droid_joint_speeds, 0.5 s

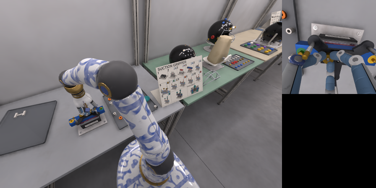R joints -19 23 8 96 -3 62 -39, 478 202 118, 0 0 -100, 39 92 0, 11, tips 0 -15 145, 11 4 145, -10 10 145. Torso joints 513. Base. Head -30 47. Camera 9 112 657, 59 -34 -73, -50 -87 0

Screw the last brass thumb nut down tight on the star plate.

[0.00, 0.00, 0.00, 0.00, 0.00, 0.00, 0.00, 0.86, 0.000, -0.020, 0.005, 0.031, 0.015, 0.011, -0.027, 0.021, 0.012, 0.000, 0.000, 0.000, 0.000, 0.00, 0.00]
